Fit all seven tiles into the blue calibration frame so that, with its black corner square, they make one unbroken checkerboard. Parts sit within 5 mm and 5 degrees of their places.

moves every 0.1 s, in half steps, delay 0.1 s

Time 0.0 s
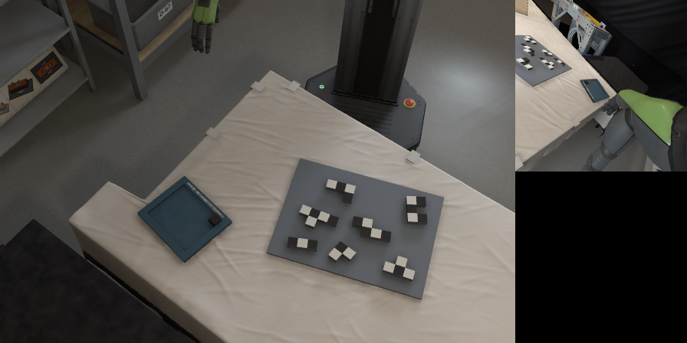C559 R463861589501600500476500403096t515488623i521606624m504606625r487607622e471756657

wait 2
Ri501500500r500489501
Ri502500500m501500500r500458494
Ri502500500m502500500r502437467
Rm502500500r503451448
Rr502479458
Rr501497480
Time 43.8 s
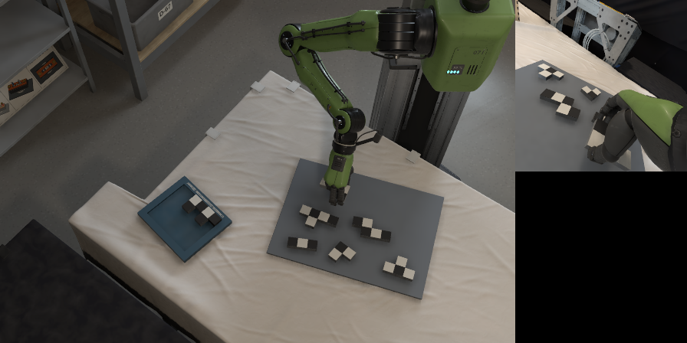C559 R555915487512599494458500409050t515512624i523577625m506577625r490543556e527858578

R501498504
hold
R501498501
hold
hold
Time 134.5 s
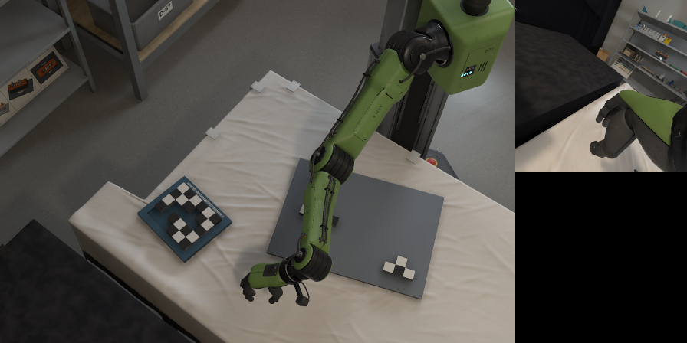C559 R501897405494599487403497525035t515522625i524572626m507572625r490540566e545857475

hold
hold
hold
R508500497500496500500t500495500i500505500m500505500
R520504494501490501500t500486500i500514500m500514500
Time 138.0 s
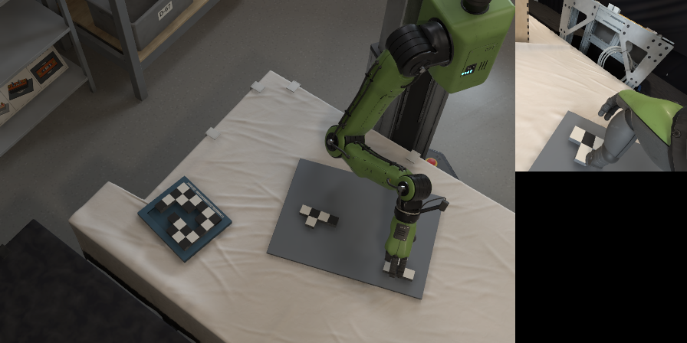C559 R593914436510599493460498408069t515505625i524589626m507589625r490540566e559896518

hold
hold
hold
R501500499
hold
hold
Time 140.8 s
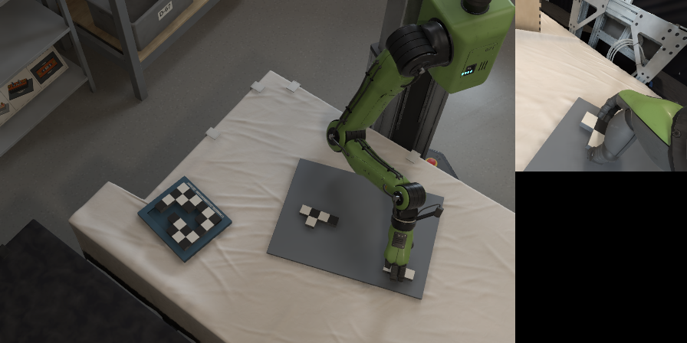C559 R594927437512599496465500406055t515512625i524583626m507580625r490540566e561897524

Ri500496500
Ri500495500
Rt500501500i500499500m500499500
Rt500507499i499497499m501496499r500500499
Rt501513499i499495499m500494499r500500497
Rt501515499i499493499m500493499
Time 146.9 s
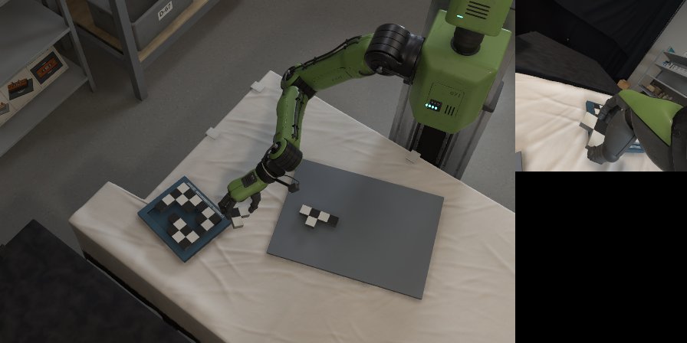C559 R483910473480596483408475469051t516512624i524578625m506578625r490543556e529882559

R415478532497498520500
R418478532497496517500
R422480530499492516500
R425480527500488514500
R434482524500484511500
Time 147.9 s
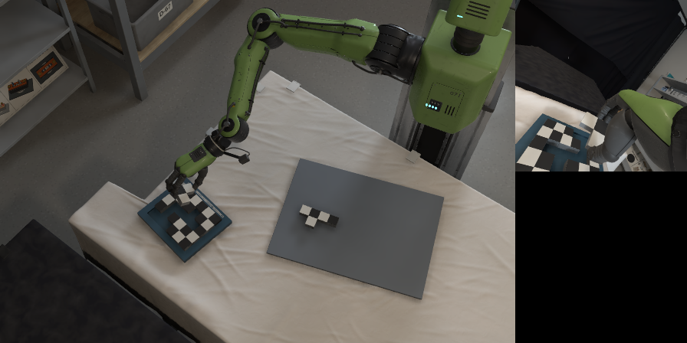C559 R446901485467591475423459451051t516512624i524578625m506578625r490543556e505838571

R449480512506486494500
R449480512506488491500
R446480514507492490500
R448478516507494490500
R451476513507496487500
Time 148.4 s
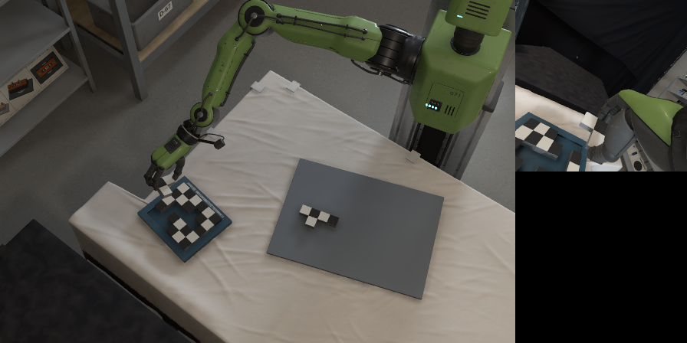C559 R432896489476594477426467442051t516512624i524578625m506578625r490543556e499819561

R456474510504498484500
R463474503504500482500
R472476497506500480500
R484474479510498479500t500516498i500493499m499493499
R498474462510494479500
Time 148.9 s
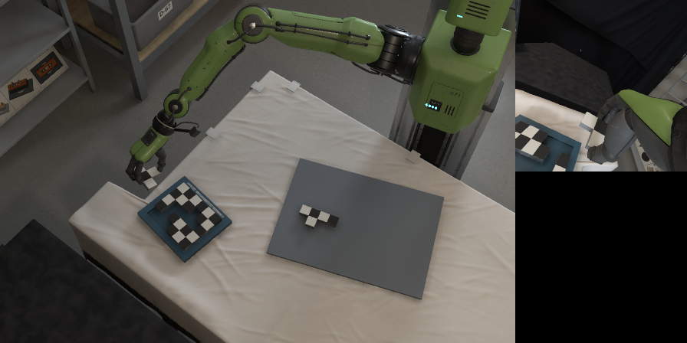C559 R423889490492598481423481439051t516512624i524578625m506578625r490543556e497809548

R514478449511492480500
R522484446513490482500
R522490455511492486500
R520494466508494491500
R511498483504496496500
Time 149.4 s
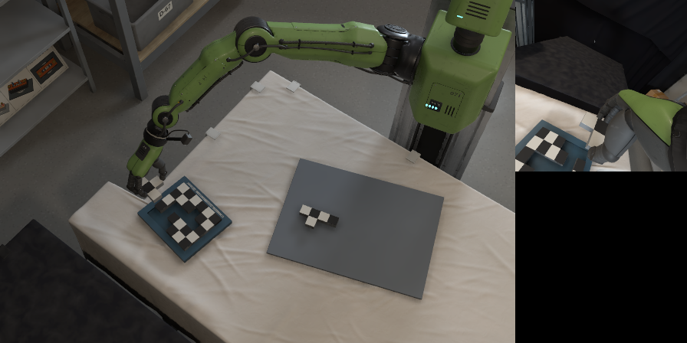C559 R427885478509599491426500433051t515513624i524578625m506578625r490543556e497803530

hold
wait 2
R501498499
R501500499
R501506499e500508500
R500520500e500520500
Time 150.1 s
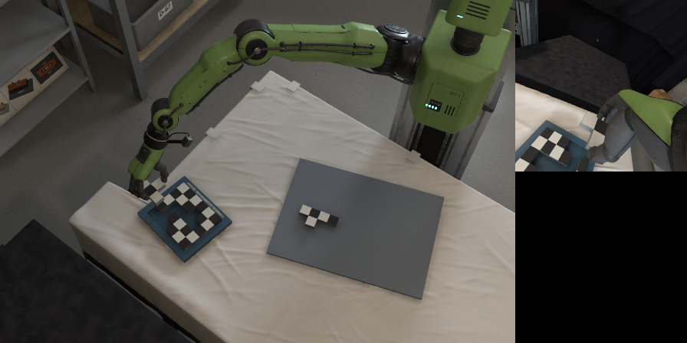C559 R428885477510599492427502432051t515513624i524578625m506578625r490543556e497803527

R500534500e500536500
R500546500e500544497
R500556500e500548497
R500554500e500548497
R499550499e500548497
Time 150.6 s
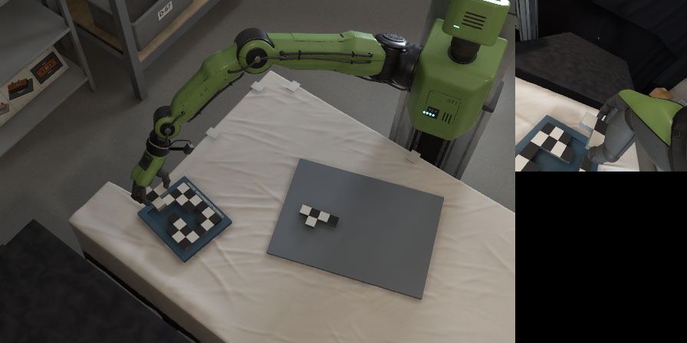C559 R428895477510599492427502432051t515513624i524578625m506578625r490543556e497812527

R499548499499500499500e500546497
R499548499e500546497
R497546500e500546500
R497544500e500546500
R499546499e500546500
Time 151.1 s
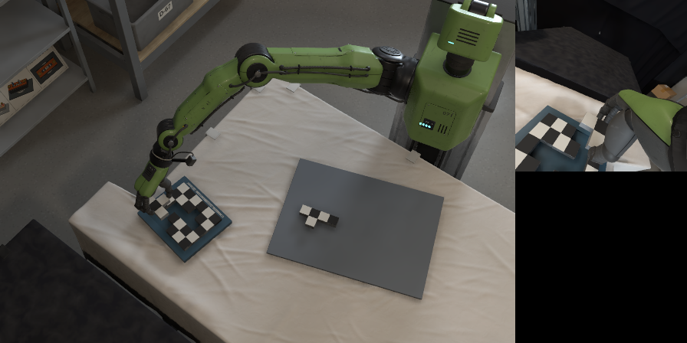C559 R428908477510599492426502432051t515513624i524578625m506578625r490543556e497825527

R499544499e500544500
R500534500e500542503
R500516500e500524503
R500504500
hold
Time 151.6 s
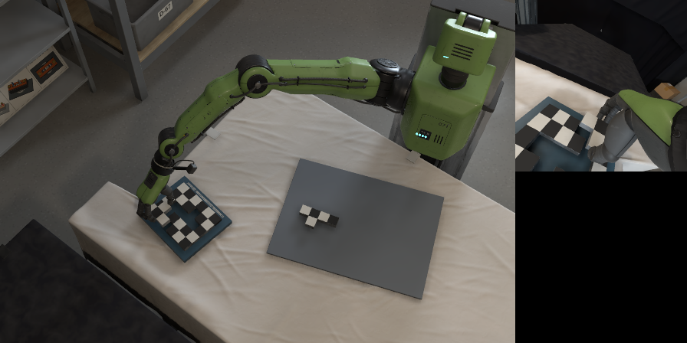C559 R428917477511599492427502432051t515513624i524578625m506578625r490543556e497835527

hold
hold
hold
R501504501t502515498i499492499m500492498
R504508501501500501500
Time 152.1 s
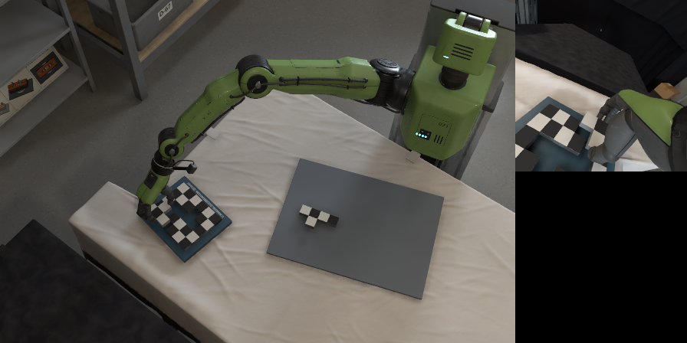C559 R428917477510599492427502432051t515513624i524578625m506578625r490543556e497835527

R504510501
R501508501
R501504501
hold
hold
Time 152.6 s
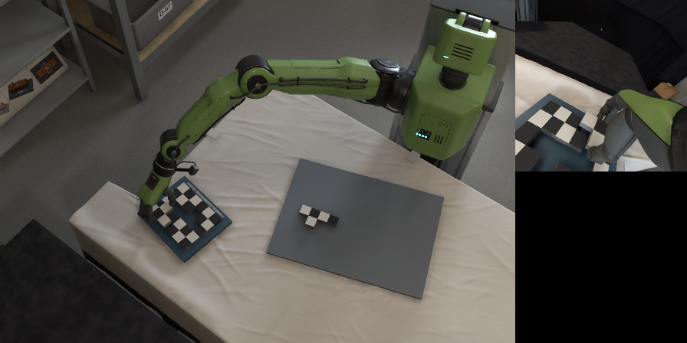C559 R429919477510599493427502432051t516512624i524578625m506578625r490543556e497835527

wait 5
R499494501500498500500
R499492501500496500500
Rt500516498
R500498500
hold
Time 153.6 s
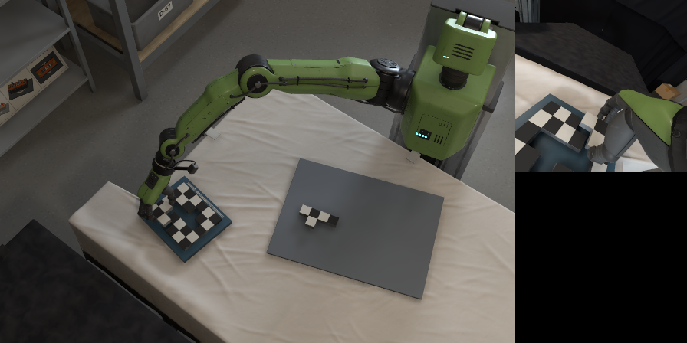C559 R428918478510599493428502431051t516512624i524578625m506578625r490543556e497835528

hold
R500502500
R500510500e500512500
R500518500e500520500
R499516499e500518500
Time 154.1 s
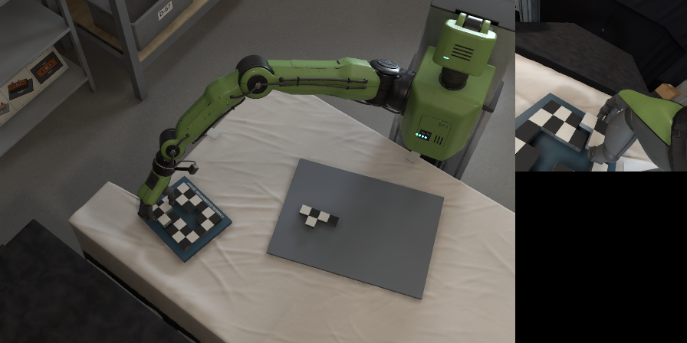C559 R429920478510599493428502431050t515513624i524578625m506578625r490543556e497836528

hold
hold
hold
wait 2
R503500500
R503500500
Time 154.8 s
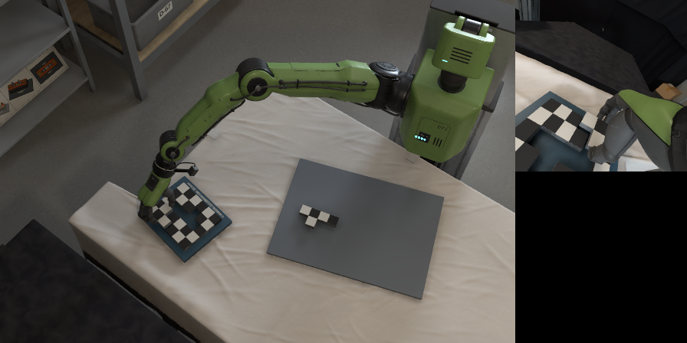C559 R428921477510599493428502431050t515513624i524578625m506578625r490543556e497838528

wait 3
R500502500
R500510500e500510500
R500518500e500518500
R500514500e500516500
hold
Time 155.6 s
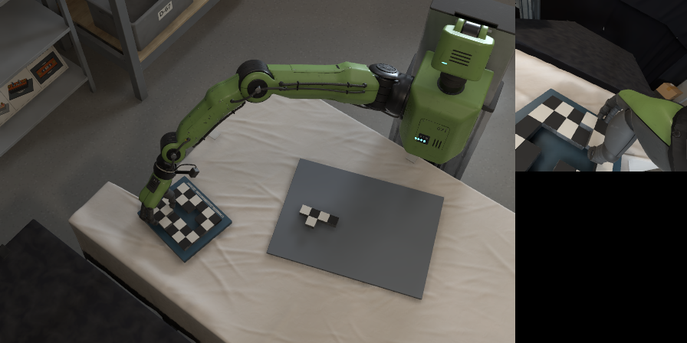C559 R429924477510599493428502431050t515513624i524578625m506578625r490543556e497840528

hold
hold
hold
hold
R501500501
hold
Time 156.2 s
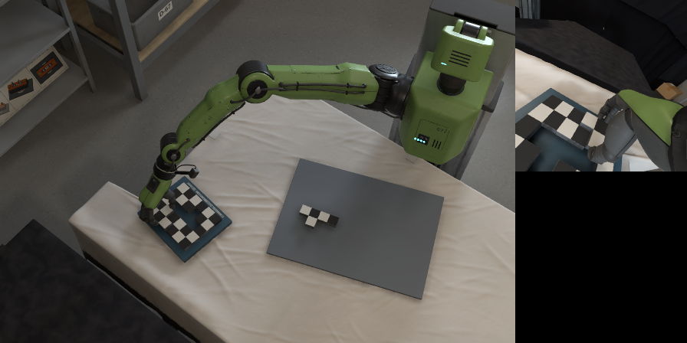C559 R429924477510599493428502431050t515513624i524578625m506578625r490543556e497841528

R501500501
hold
hold
hold
R501500499
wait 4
R501500501
R501504501e500506503
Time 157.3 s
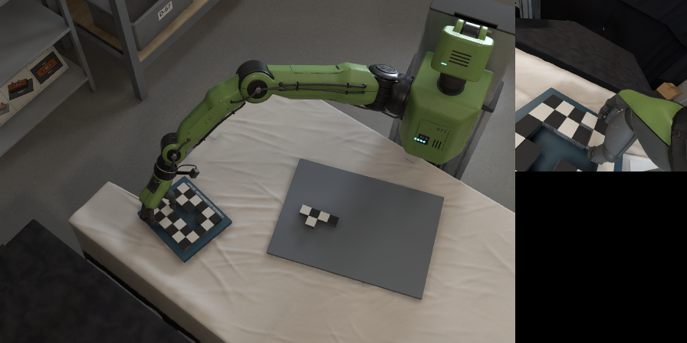C559 R429924477510599493428502431050t515513624i524578625m506578625r490543556e497841528

R500506500e500508503
hold
R501500499
hold
hold
R500498500t499515498
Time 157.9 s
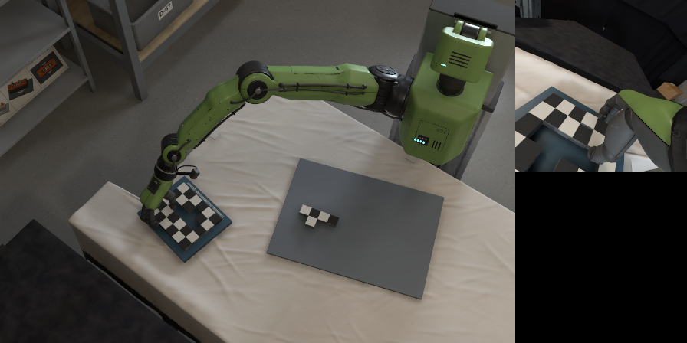C559 R429925478510599493428502431050t515513624i524578625m506578625r490543556e497842528

R499498499
hold
Rt501512499i500495500m500494499
R500500500t501504500i500498500m500498500
Rt500499500i500501500m500501500
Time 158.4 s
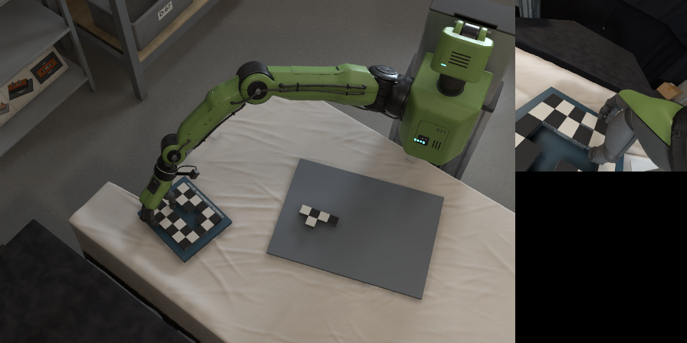C559 R429925477510599493428502431051t514512624i524578625m506578625r490543556e497842528

Rt500498500i500502500m500502500
Rt500497500i500503500m500503500
Rt500497500i500504500m500504500
Rt500498500i500504500r500499502
Rt501500500r500499505
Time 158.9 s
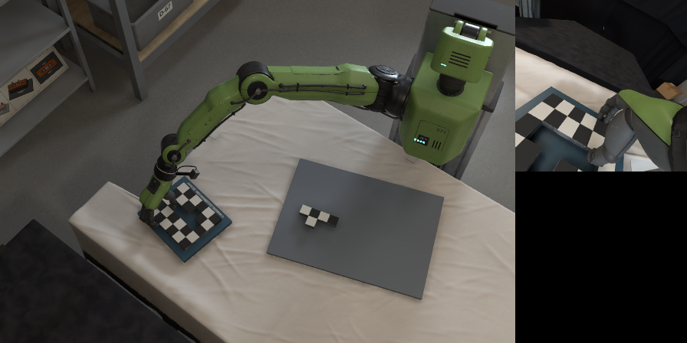C559 R429925477510599493428502431058t514509624i524582626m506582625r490543556e497842528

Rm500501500r500499505
Rr500499505
Rt500501500r500499505
Rr500499504
Rr500499503
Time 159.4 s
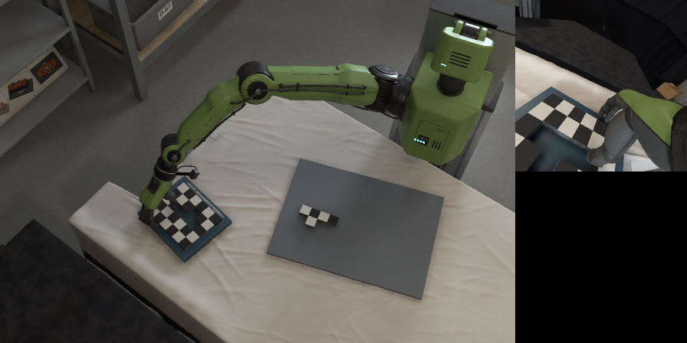C559 R429925477510599493428502431060t515509624i524584626m506584625r490541563e497842528

hold
hold
Rt500496500i500505500m500505500
hold
hold
hold
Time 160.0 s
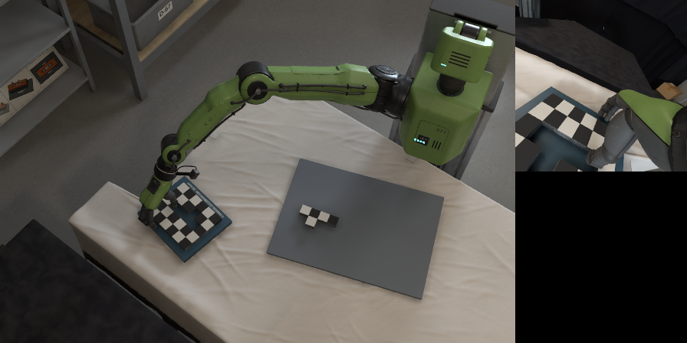C559 R429925477510599493428502431068t515506624i524589626m506588625r490540566e497842528

R501500499499500501500t500499500
R506500494496500501500
R513502490496500501500
R520502483494498500500
R524500479493498501500
R527500476493498501500
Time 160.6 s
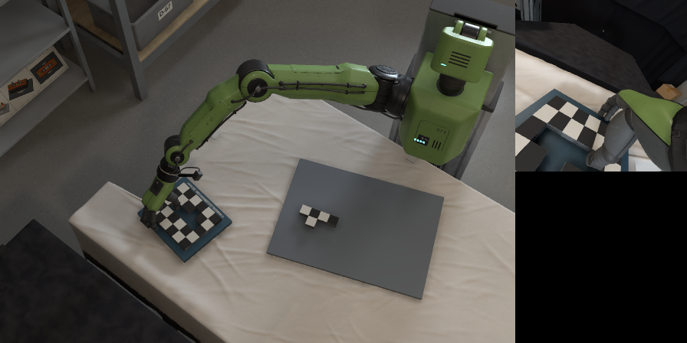C559 R431926475509599490428500431069t515505624i524589626m506589625r490540566e497841529

R528498472494498500500
R530498467496498499500
R528498469
R522498474
R515498482
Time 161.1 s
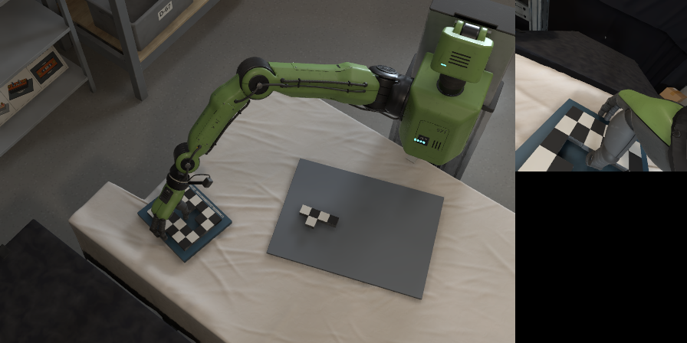C559 R438925468509599486429496430069t515505624i524589626m506589625r490540566e498838528

R508500486
hold
hold
hold
hold
hold
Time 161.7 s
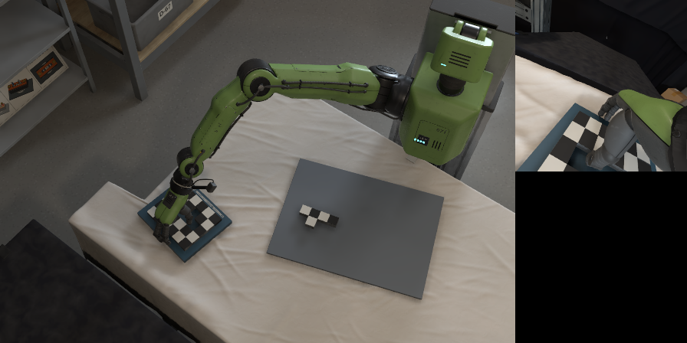C559 R440925465509599486429496430069t515505624i524589626m506589625r490540566e498837526

R500498497
R499498496501500501500
R497500494
R496500496
hold
hold
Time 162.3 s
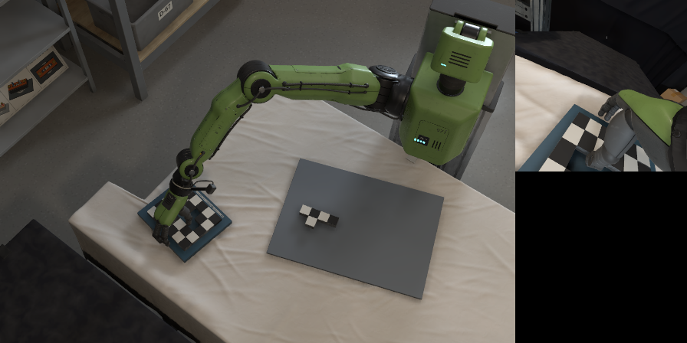C559 R439925464508599487429497430070t515504624i524589626m506589625r490540566e498837525

hold
R499500499500500500500
R497500497t500502500
hold
R499500499500500500500
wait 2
R503498500t500503501
R504498501497498500500
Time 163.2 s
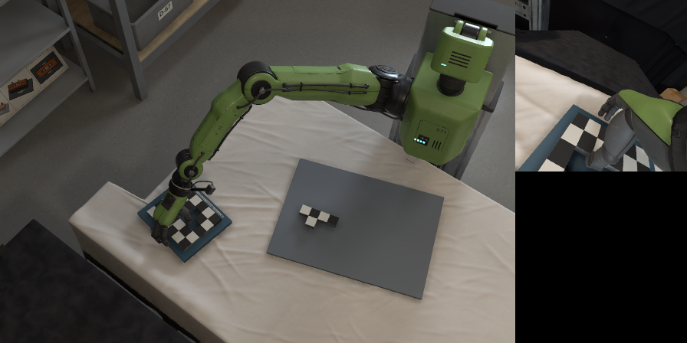C559 R439925464508599487428497430071t515503624i524589626m506589625r490540566e498837524

R504492504496498499500t500504500
R501486504497498497500
R500476503496496496500t500501500
R499466501493494496500t500498500
R500454503491492494500
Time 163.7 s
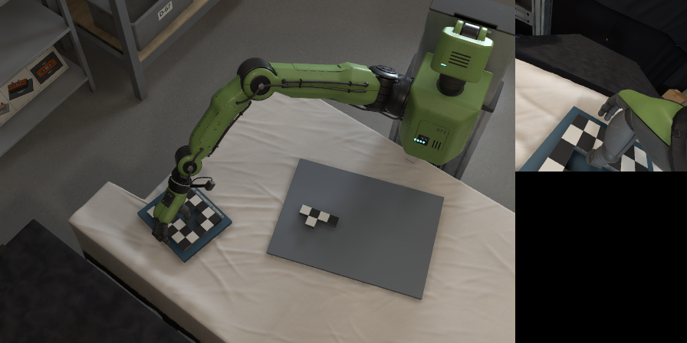C559 R439922464510598485430496429067t515507625i524589626m506589625r490540566e498836527

R500446503491490492500
R500446500491490492500
R499452499493492493500
R499472501
hold
